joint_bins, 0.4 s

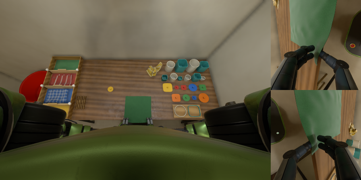R joints -96 -36 98 -6 -59 98, 178 -111 22, 71 7 -70, 71 -3 71, 7, tips 0 -12 146, 12 12 147, -12 12 147. L joints -94 -31 96 -6 -62 95, 178 74 22, 70 -7 -71, -71 -2 -70, 6, tips 0 12 145, 12 -11 147, -12 -12 147. Torso joints 806. Base. Head 0 69. Camera 87 0 986, 36 0 -93, 0 -100 0

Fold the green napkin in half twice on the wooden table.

119 129 126 127 128 138 0 128 133 128 128 123 128 128 123 128 123 129 126 128 129 133 1 128 123 128 128 133 128 128 132 128 128 128 128 128 128 128
